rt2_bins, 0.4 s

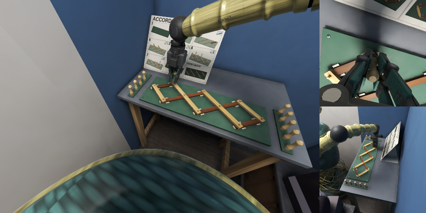R 613 214 49, 0 0 -100, 6 -100 0, 14. Base. Camera 117 36 436, 56 30 -77, 47 -88 0

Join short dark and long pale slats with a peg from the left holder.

0 128 127 120 128 128 128 255 128 128 128
